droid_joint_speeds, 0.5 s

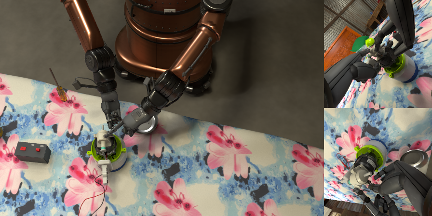R joints 14 85 39 60 79 -16 44, 736 -4 174, 91 41 -9, -14 9 -99, 7, tips 13 25 105, 13 53 106, 5 37 62, -8 34 55. L joints 20 95 68 38 -70 33 -37, 731 53 160, 20 -12 -97, -72 66 -23, 6, tips 19 -59 89, 23 -122 79, 4 -34 54, -8 -32 50. Torso joints 8. Camera 1172 264 1273, -44 -11 -89, -25 97 1

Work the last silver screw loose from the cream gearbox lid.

[0.00, 0.00, 0.00, 0.00, 0.00, 0.00, 0.00, 0.91, 0.000, 0.000, 0.000, 0.000, 0.000, 0.000, 0.000, 0.000, 0.000, 0.000, 0.000, 0.000, 0.03, 0.00, -0.03, 0.06, -0.02, -0.03, 0.03, 0.92, 0.000, 0.000, 0.000, -0.001, 0.001, 0.001, 0.000, 0.000, 0.000, 0.000, 0.000, 0.000, 0.000]
